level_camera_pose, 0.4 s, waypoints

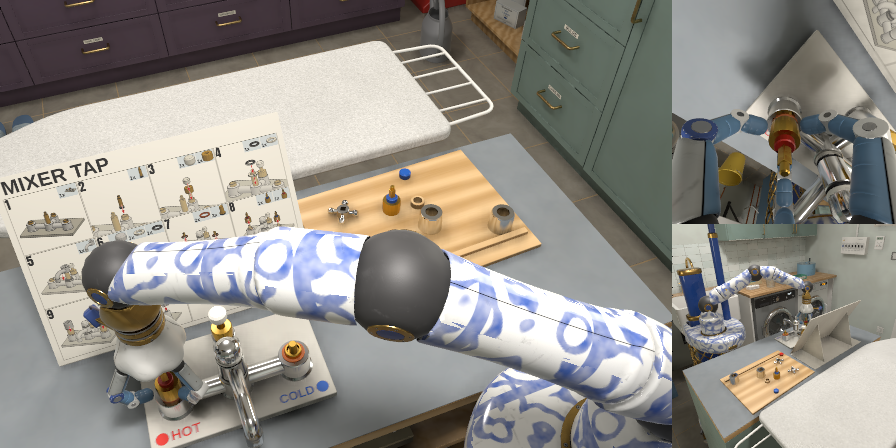R -253 788 427, 0 100 0, 84 0 54, 41, tips 0 -28 133, 25 14 133, -24 15 133. Base. Camera 853, -2 73 68, 100 3 0
R437697357500600500584500554041t500500500i500500500m500500500 B500500500

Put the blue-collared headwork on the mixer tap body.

R437683357500600500584500554041
